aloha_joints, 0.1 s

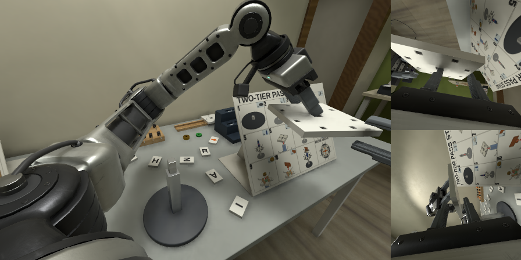R joints 85 44 -80 108 -24 18 23, 456 39 1026, 17 99 0, 0 0 -100, 36. L joints 88 49 -50 108 86 -84 -162, 494 149 1040, 54 -45 -71, 64 77 0, 57. Torso joints 256. Base. Head 48 29. Camera 101 68 1156, 58 65 -49, 74 -67 0
[1.531, 0.860, -0.881, 1.885, 1.507, -1.461, -2.832, 0.52, 1.484, 0.766, -1.405, 1.888, -0.418, 0.313, 0.405, 0.33, 0.256, 0.000, 0.000, 0.000, 0.839, 0.507]

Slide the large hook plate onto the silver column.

[1.531, 0.861, -0.879, 1.885, 1.509, -1.461, -2.831, 0.43, 1.506, 0.695, -1.433, 1.856, -0.430, 0.268, 0.419, 0.33, 0.256, 0.000, 0.000, 0.000, 0.839, 0.507]
